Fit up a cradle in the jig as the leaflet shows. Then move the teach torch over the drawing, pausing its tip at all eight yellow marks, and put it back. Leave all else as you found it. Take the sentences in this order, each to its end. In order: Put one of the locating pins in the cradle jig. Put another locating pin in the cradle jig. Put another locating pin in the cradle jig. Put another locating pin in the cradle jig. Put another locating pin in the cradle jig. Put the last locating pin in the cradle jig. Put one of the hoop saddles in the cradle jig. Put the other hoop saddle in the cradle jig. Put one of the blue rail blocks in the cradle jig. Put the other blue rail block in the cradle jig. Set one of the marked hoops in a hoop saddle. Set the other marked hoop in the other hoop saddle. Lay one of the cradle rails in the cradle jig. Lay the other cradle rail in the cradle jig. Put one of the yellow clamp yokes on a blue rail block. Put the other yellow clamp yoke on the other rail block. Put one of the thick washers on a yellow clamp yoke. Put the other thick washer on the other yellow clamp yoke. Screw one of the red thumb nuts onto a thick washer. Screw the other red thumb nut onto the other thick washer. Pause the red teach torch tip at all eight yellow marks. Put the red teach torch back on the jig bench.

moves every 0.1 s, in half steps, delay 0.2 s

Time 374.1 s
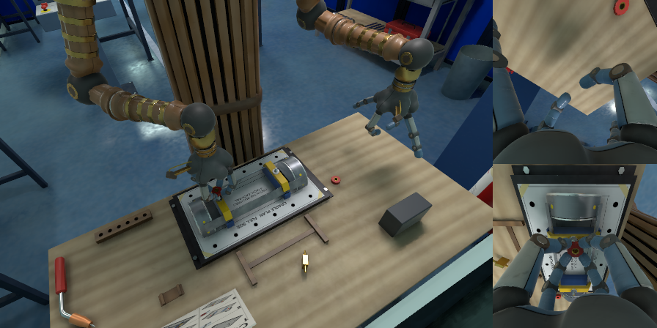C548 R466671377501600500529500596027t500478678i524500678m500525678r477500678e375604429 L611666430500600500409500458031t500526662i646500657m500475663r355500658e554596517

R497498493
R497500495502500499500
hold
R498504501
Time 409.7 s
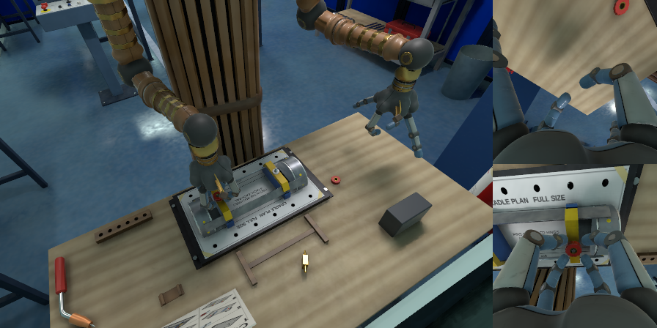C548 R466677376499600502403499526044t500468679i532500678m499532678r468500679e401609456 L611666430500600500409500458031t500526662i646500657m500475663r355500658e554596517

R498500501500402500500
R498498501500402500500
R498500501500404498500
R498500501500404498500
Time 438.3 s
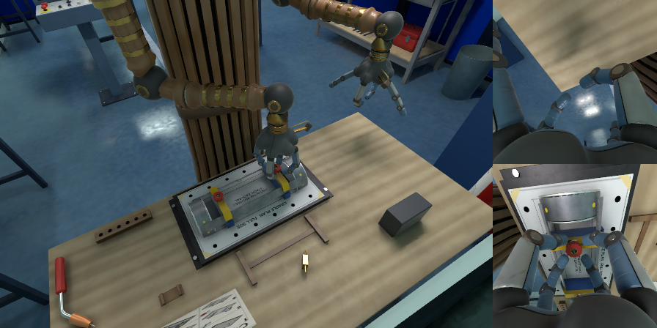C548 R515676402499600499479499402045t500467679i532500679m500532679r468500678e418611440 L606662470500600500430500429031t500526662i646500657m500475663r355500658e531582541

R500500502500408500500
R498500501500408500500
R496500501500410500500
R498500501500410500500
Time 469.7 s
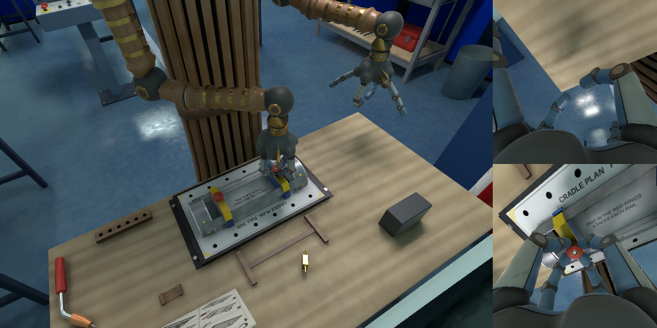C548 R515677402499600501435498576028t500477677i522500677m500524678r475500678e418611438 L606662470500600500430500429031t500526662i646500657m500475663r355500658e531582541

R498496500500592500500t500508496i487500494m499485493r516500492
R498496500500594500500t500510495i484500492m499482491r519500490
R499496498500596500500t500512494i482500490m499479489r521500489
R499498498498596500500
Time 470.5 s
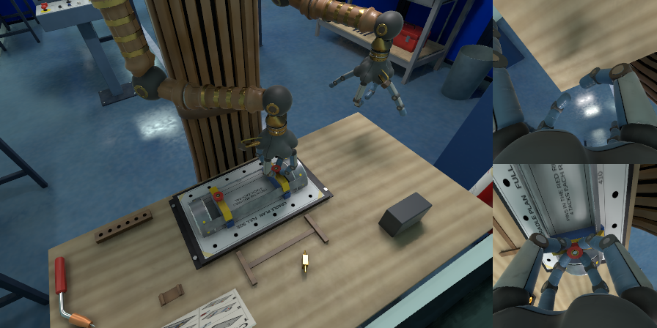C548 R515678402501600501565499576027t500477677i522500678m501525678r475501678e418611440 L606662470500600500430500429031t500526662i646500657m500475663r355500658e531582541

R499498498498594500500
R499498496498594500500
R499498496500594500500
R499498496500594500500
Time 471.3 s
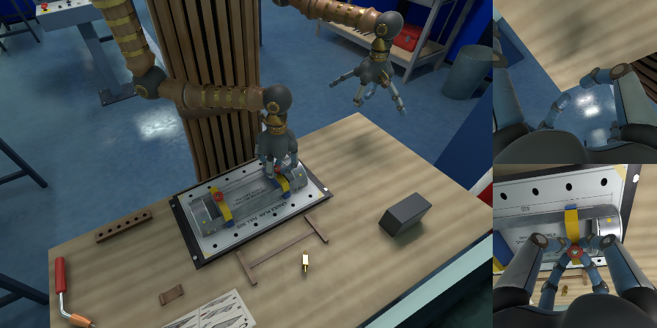C548 R515678403500600499583499445027t500477678i523499678m501524678r476500678e418611440 L606662470500600500430500429031t500526662i646500657m500475663r355500658e531582541

R495498495498592500500
R495498495498594500500
R495498495500594500500
R495496497500592500500
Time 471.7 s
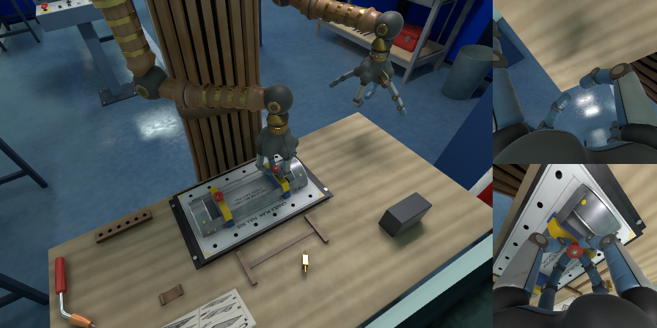C548 R515678402500600498526499404027t500476678i523499678m501523678r476499678e418611440 L606662470500600500430500429031t500526662i646500657m500475663r355500658e531582541

R495496497500590500500
R495498497500592500500
R497498497498594500500
R497498497498594501500t500513493i480505489m496482490
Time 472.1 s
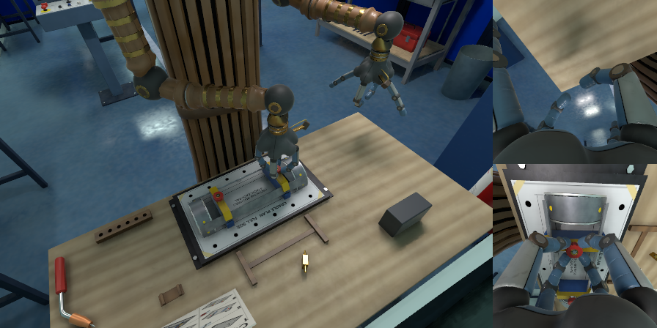C548 R515678402499600500457499410028t500475678i523498678m501523677r475500678e418611440 L606662470500600500430500429031t500526662i646500657m500475663r355500658e531582541

R497498497500594500500m494482490r520498489
R497498497500596500500
R496498499500596500500i481510489m490482490r520493489
R496498499500584500500i482512490m488482490r520490489
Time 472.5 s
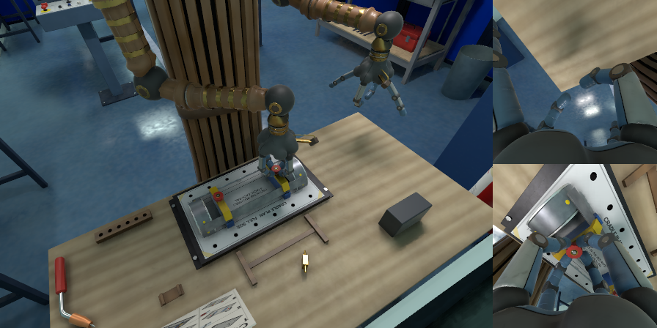C548 R516678402499600500412499452027t500476678i522494677m505523677r475504678e419611439 L606662470500600500430500429031t500526662i646500657m500475663r355500658e531582541

R496496499500548500500
Ri485513491m486484491r520484489
R498500501500498500500t500513493i485515491r521482488
R498498501500498500500
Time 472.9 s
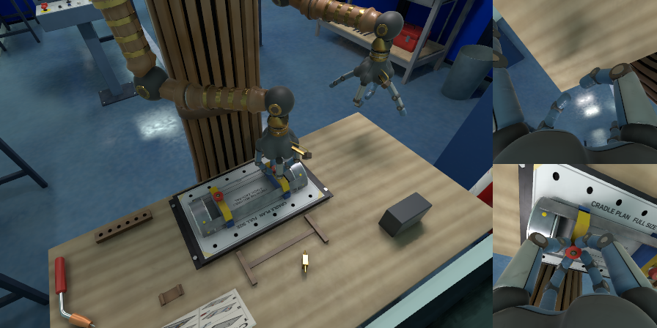C548 R515678401499600501400499497025t500476678i520494676m506521677r475508678e419611439 L606662469500600500430500429031t500526662i646500657m500475663r355500658e531582541

R498498501i486516491m485484491r521482488
hold
hold
Rt500511494i488512493m487486492r519485490
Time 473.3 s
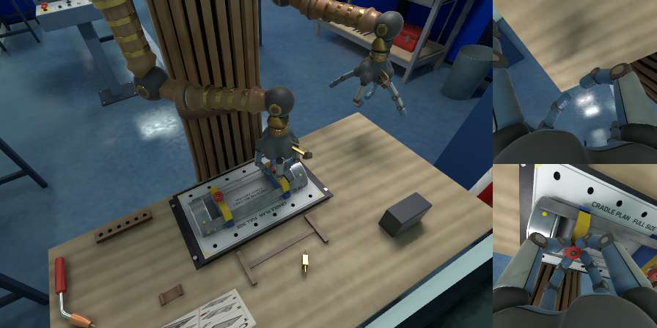C548 R515678401499600501400499495025t500476677i520496676m504521677r475507678e419611439 L606662470500600500430500429031t500526662i646500657m500475663r355500658e531582541

Rt500505498i495504498m496494498r508496497
Rt500499500i501500500m501500500r500501500
Rt500499500m500501500r499500500
Rt500498500i501501500m499502500r498498500
Rt500498500i502501500r498498500
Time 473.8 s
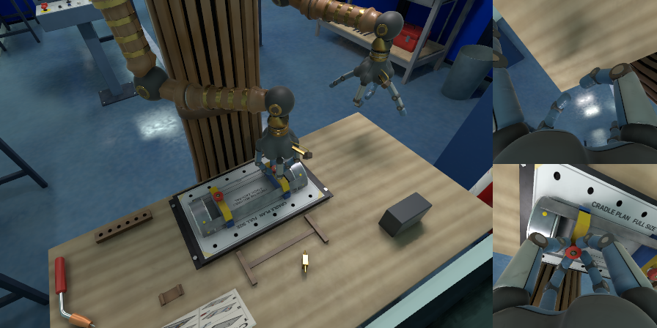C548 R515678401499600501400499496028t500475678i521495677m506522678r474508679e419611439 L606662470500600500430500429031t500526662i646500657m500475663r355500658e531582541

Rt500496500i505501500m498505500r495498500
Rt500495500i509503501m496508500r495497500
Ri508504501m496507501r496495500
Ri506503501
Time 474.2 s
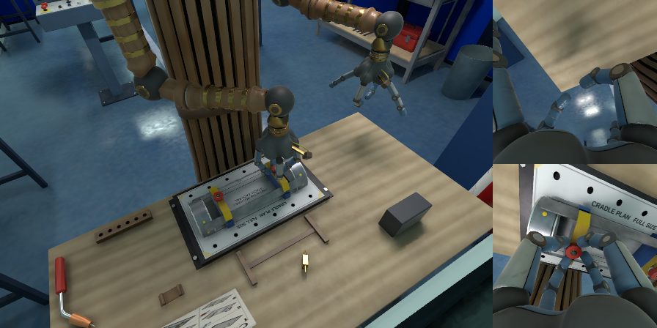C548 R515678402499600501400499496033t500472678i524496677m505525678r471506679e419611439 L606662470500600500430500429031t500526662i646500657m500475663r355500658e531582541

R498498500t500499501i503502501m499502501r499497500
R498482501t500499501
R500464502m499501500r500499500
R500452502
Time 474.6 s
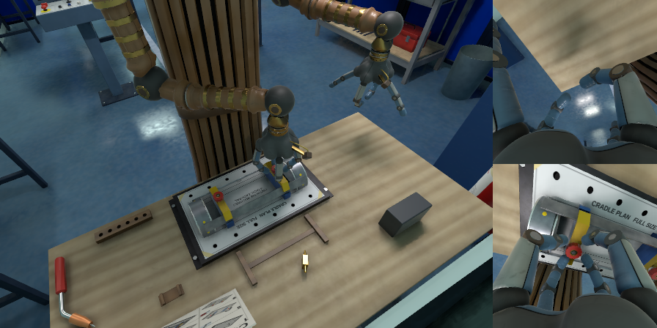C548 R515678402499600501400499496044t500468678i532500678m501532678r467501679e419611439 L606662470500600500430500429031t500526662i646500657m500475663r355500658e531582541

R498450500
R498466500
hold
hold
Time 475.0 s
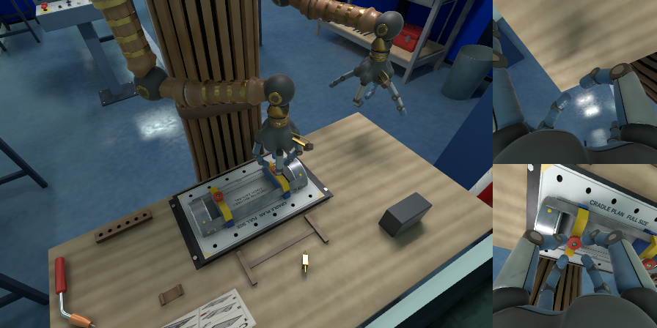C548 R516667402499600501400499497045t500468679i533500679m500532678r467500679e420611438 L606662470500600500430500429031t500526662i646500657m500475663r355500658e531582541

hold
hold
R498496500 L498496501
R498484500e500486498 L498484501e500486500
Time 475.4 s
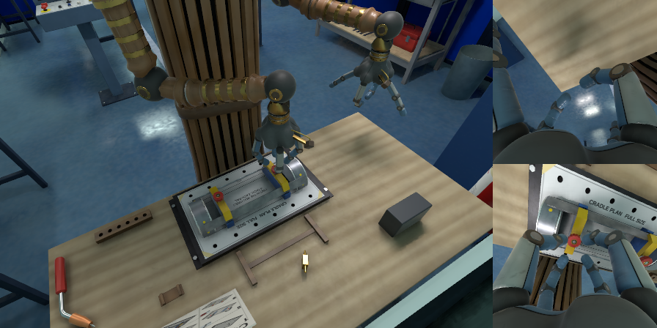C548 R515667402499600501400499496045t500468679i533500679m500532678r467500679e420611438 L606662470500600500430500429031t500526662i646500657m500475663r355500658e531582541

R498468501e500468500 L498468500e500468498
R498456501e500458500 L498456500e502458499
R498456500e500458498 L498454500e502458500
R498460500e500460498 L498458501e500460500
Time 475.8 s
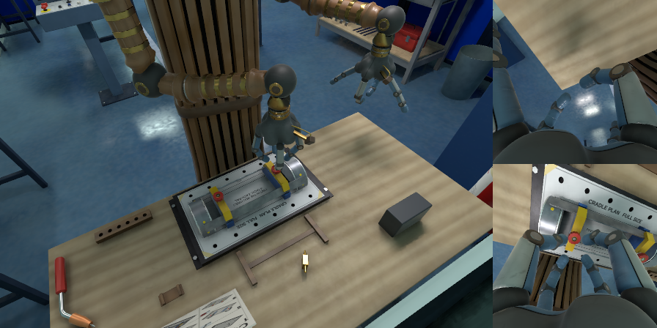C548 R516660402499600501400499496045t500468679i533500679m500532678r467500679e420605438 L606656470500600500430500429031t500526662i646500657m500475663r355500658e531577541

R498472501e500468500 L498472500e500468498
hold
hold
L498498501
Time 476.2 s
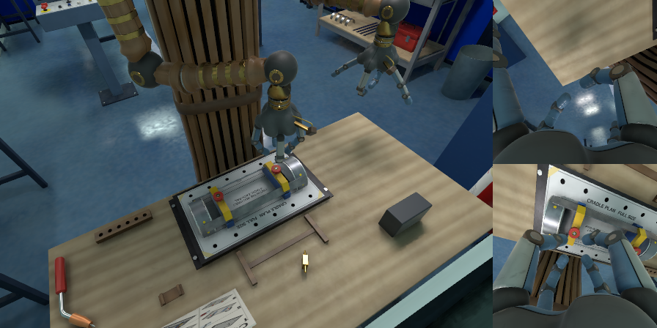C548 R516654402499600501400499496045t500468679i533500679m500532678r467500679e420598438 L606650469500600500430500429031t500526662i646500657m500475663r355500658e531570541

hold
hold
B499499502
B491494510
B479485523
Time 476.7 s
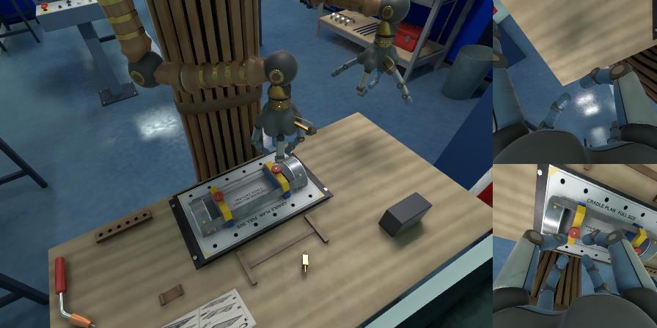C548 R516655402499600501400499496045t500468679i533500679m500532678r467500679e420599438 L606650470500600500430500429031t500526662i646500657m500475663r355500658e530570542

B468477536
B460471546
B456468551
B456468551
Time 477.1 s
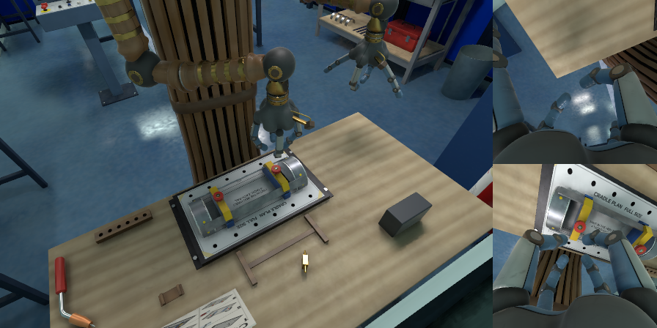C548 R512655414498600501401498488045t500468679i533500679m500532678r467500679e411599445 L596650489500600501436500423031t500526662i646500657m500475663r355500658e510570559

B461471546
B470477536
B482486523
B493495509
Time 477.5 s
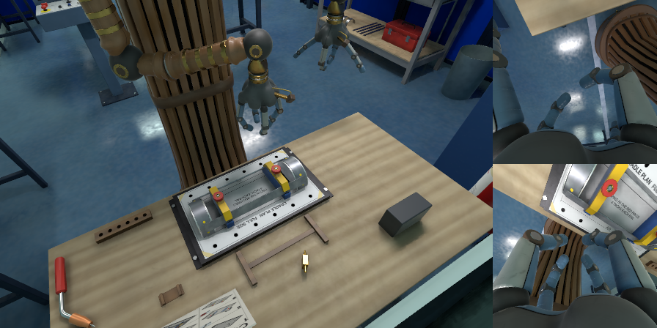C548 R500654437499600500404499474045t500468679i533500679m500532678r467500679e399599450 L573650524500600499448500414031t500526662i646500657m500475663r355500658e482570577

hold
hold
hold
hold
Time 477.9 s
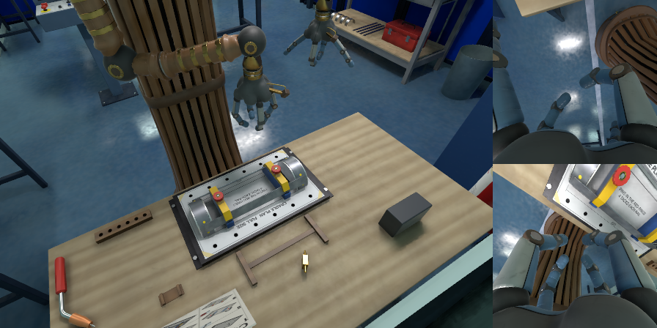C548 R500655439498600501404499471045t500468679i533500679m500532678r467500679e398599450 L570650528500600500451500413031t500526662i646500657m500475663r355500658e479570578

hold
hold
hold
hold
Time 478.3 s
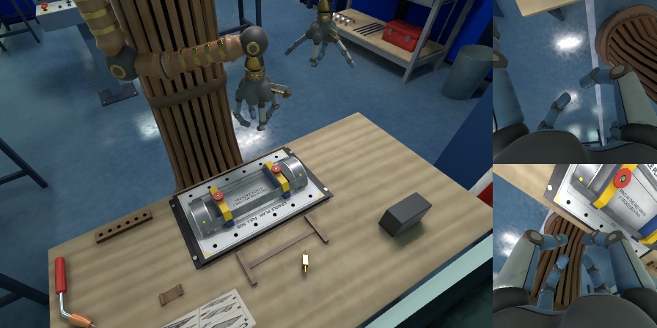C548 R500654440498600501404499471045t500468679i533500679m500532678r467500679e398599450 L570650528500600500451500413031t500526662i646500657m500475663r355500658e478570578

R497502496t500499500i501500500m500501500 L503502495
R478504482500498500500t500493500i506500500m500507500r494500500 L507508479500504500500
R453508464500494500500t500491500i509500500m500509500r492500500 L513514459500510500500
R431510450500492500500 L518522440500514500500
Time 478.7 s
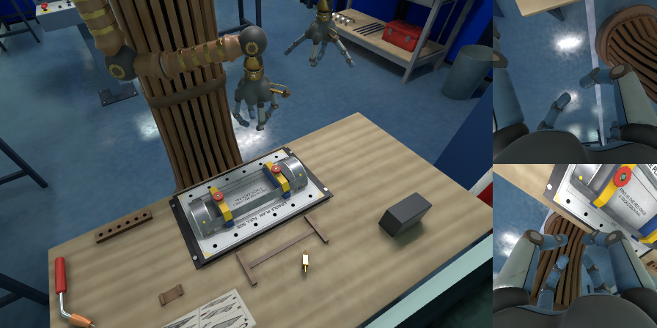C548 R499655439498600501404499471046t500467679i533500679m500533678r467500679e396599451 L570651528500600500450500413031t500526662i646500657m500475663r355500658e480571578

R417512438500490500500 L524528425501520498500e558530472
R410512430500486500500 L529534416501524498500e567530468
R411512425500486500500 L533536409500526500500e568534457
R411514425497484501500 L535532412500526500500e562532451
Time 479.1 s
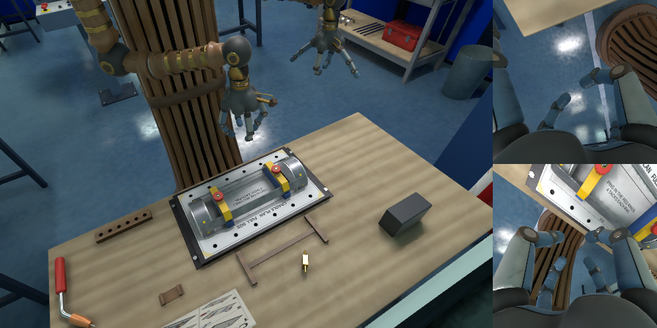C548 R483657427499600501407499464063t500459679i541500679m500541678r459500679e385598461 L575656513500600500439500421031t500526662i646500657m500475663r355500658e492578571

R411516425497484501500 L531530421499522497500e550528452
R409514424499484502500 L524524438499516497500e538522459
R404514424499482502500 L515518454499510497500
R405514427498480499500 L507508474499506497500
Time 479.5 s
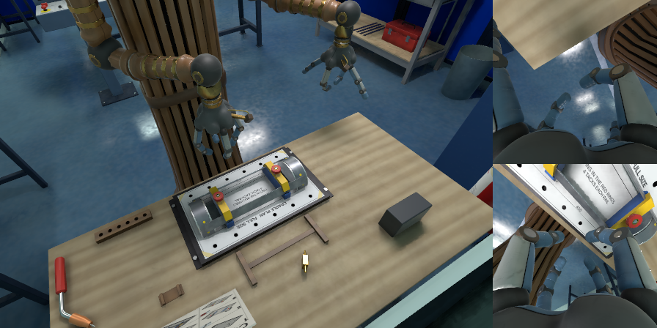C548 R464660410499600501412500453063t500458679i542500679m500541678r459500679e377597468 L583664495499600500426500433031t500526662i646500657m500475663r355500658e504584560

R407514428498480499500
R404514429499482502500
R403516426499482502500
R404516424497480501500
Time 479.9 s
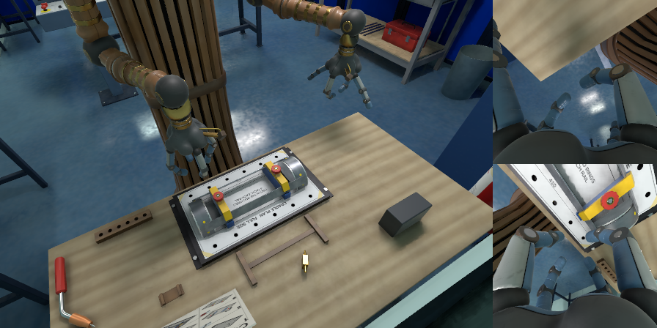C548 R446663395500600501419501441063t500458679i542500679m500541678r459500679e374596470 L585666490500600501423500436031t500526662i646500657m500475663r355500658e506586557

R404516424497480501500
R404516429499480502500e500504479
R404514429499480502500e501504476
R406512430498480499500e508506472
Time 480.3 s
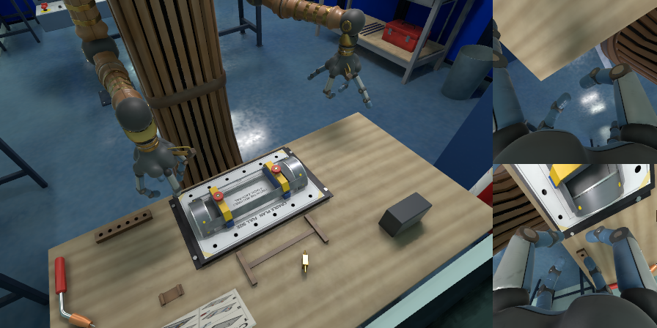C548 R422668377499600501430500428063t500458679i542500679m500541678r459500679e374596467 L585666490500600500423500436031t500526662i646500657m500475663r355500658e506586558

R406512430498480499500
R405514432499480502500
R406516430499482502500
R407516428497482501500
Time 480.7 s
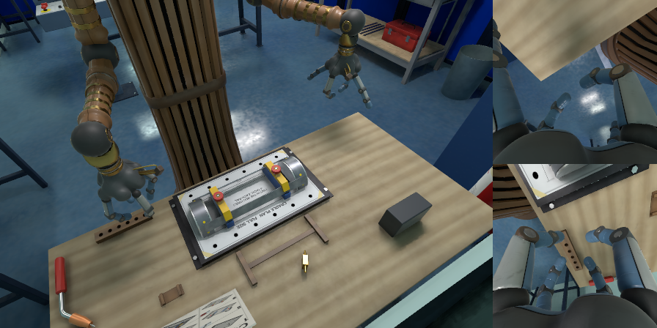C548 R404670362500600501441501419063t500458679i542500679m500541678r459500679e376597462 L585666490500600500423500436031t500526662i646500657m500475663r355500658e506586558

R410514427497482501500
R411514428498482504500
R411514428498484504500
R410512427499486502500
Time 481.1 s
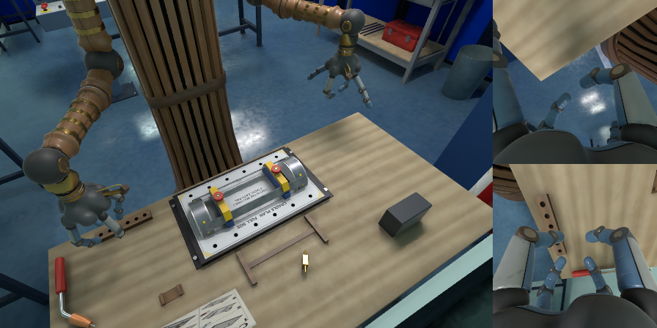C548 R381675344501600501455501411063t500458679i542500679m500541678r459500679e385599445 L585666490500600500423500436031t500526662i646500657m500475663r355500658e506586558

R408510426499486502500
R412508431496486503500
R419508439498488504500
R431506450498492504500
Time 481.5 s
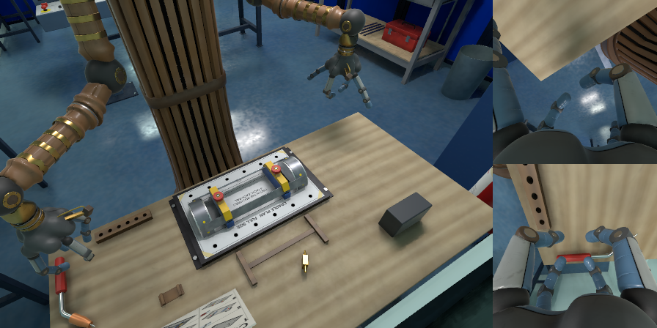C548 R362678328501600501466501406063t500458679i542500679m500541678r459500679e393596423 L585666490500600500423500436031t500526662i646500657m500475663r355500658e506586558

R448502461498496504500
R471498478
R490496493
R499498502498500504500 L501500503
